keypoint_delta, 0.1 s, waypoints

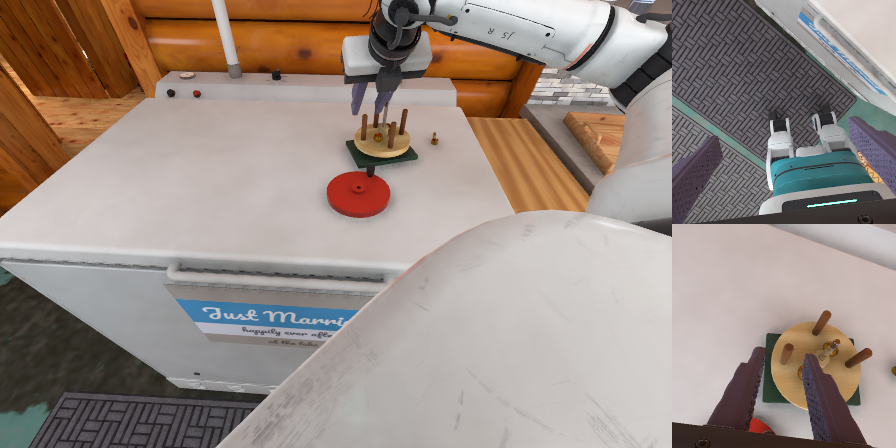R 63 260 572, -9 80 60, 99 -2 17, 38. L -256 -13 84, 0 100 0, 71 0 71, 128. Base. Head -45 47. Camera 398, 0 73 68, 100 0 0

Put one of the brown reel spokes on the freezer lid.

R506496508495477526496480523 L499500500 B500500500 E501500
